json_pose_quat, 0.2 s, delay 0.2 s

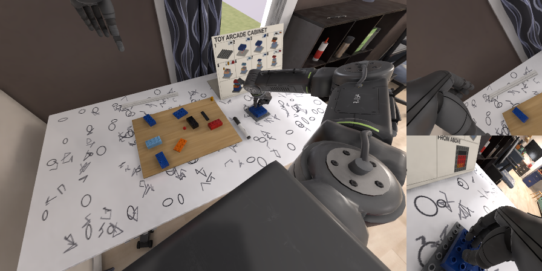R 434 -578 754, -1 0 -100, -3 -100 0, 11, tips 12 28 105, 20 53 106, 5 50 105, -9 34 55, -18 33 50. L 562 -82 1120, 0 0 -100, -100 0 0, 81, tips 13 10 103, 18 -89 104, 3 -90 105, -11 -90 102, -24 -88 86. Base. Head -33 55. Camera 114 -42 1280, 48 -32 -82, -55 -84 0
{"right": {"position": [0.434, -0.578, 0.754], "rotation": [0.001, 1.000, -0.015, -0.004], "gripper": 0.011, "thumb": [0.012, 0.028, 0.105], "index": [0.020, 0.053, 0.106], "middle": [0.005, 0.050, 0.105], "ring": [-0.009, 0.034, 0.055], "little": [-0.018, 0.033, 0.050]}, "left": {"position": [0.562, -0.082, 1.120], "rotation": [0.000, 0.707, -0.707, -0.002], "gripper": 0.081, "thumb": [0.013, 0.010, 0.103], "index": [0.018, -0.089, 0.104], "middle": [0.003, -0.090, 0.105], "ring": [-0.011, -0.090, 0.102], "little": [-0.024, -0.088, 0.086]}, "base": [0.000, 0.000, 0.000], "head": [-0.580, 0.953]}

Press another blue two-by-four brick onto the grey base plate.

{"right": {"position": [0.431, -0.578, 0.752], "rotation": [-0.001, 1.000, -0.021, 0.001], "gripper": 0.000, "thumb": [0.013, 0.038, 0.101], "index": [0.019, 0.045, 0.104], "middle": [0.005, 0.043, 0.103], "little": [-0.018, 0.033, 0.049]}, "left": {"position": [0.563, -0.082, 1.120]}}
